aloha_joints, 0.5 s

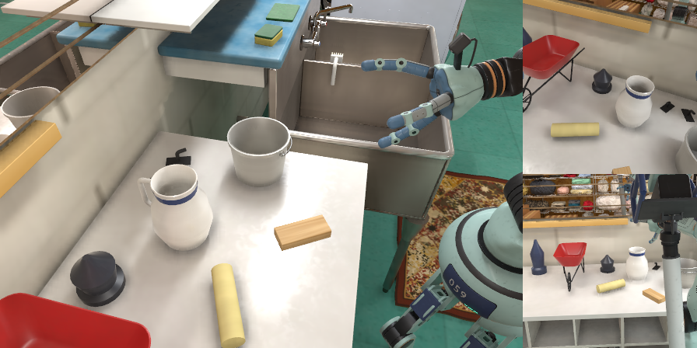R joints 36 -41 129 39 16 77, 341 -183 464, 85 -43 -29, -52 -77 -38, 142, tips 0 -82 147, 71 41 147, -71 41 147. Torso joints 280. Camera 784 177 832, -36 -63 -69, -86 51 -1
[0.626, -0.710, 2.246, 0.683, 0.274, 1.341, 1.00, 0.000, -0.082, 0.147, 0.071, 0.041, 0.147, -0.071, 0.041, 0.147, 0.280]

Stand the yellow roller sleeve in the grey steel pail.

[0.514, -0.670, 2.251, 0.642, 0.311, 1.375, 0.85, 0.000, -0.068, 0.146, 0.059, 0.034, 0.146, -0.058, 0.034, 0.146, 0.280]
